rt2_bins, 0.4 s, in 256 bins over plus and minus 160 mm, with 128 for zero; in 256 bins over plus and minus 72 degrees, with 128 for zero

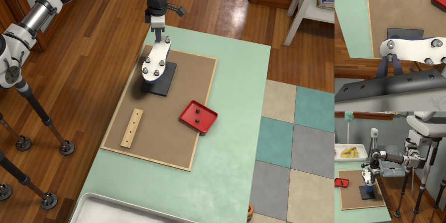R 714 292 182, 0 0 -100, 16 -99 0, 15. Camera 865 -550 1051, -7 51 -86, 99 14 0

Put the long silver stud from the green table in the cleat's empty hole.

0 128 128 126 128 128 159 186
